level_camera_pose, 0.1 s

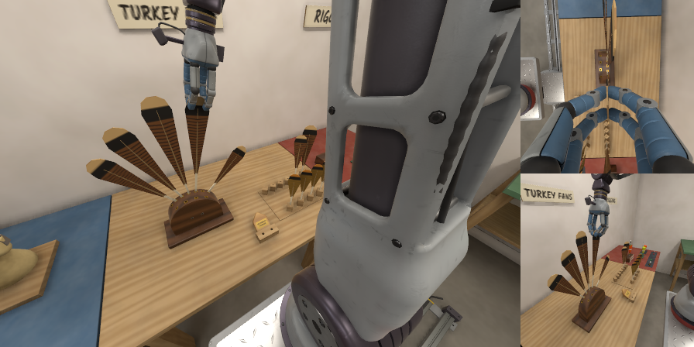R -159 155 455, -22 97 -12, -50 0 87, 0, tips 18 -5 146, 18 6 146, -18 7 145, -18 -4 146. Base. Camera 590, 0 65 76, 100 0 0
R460539364478597488450500587000t500500500i500500500m500500500r500500500 B500500500

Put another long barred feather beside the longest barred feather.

R461539363478597488450500587000t500528482i500459469m499462471r500538471
